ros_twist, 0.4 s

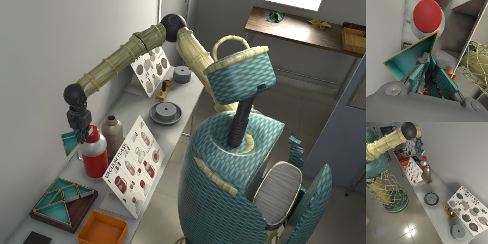R 665 86 368, 1 0 -100, -97 -23 -1, 3. Base. Camera -134 685 1388, 35 -64 -69, -83 -55 9

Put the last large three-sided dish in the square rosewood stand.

twist: {linear: {x: -0.144, y: 0.190, z: -0.170}, angular: {x: 0.00, y: -0.01, z: 0.01}}
gripper: {position: 0.000}
cmd_vel: {linear: {x: 0.000, y: 0.000}, angular: {z: 0.000}}
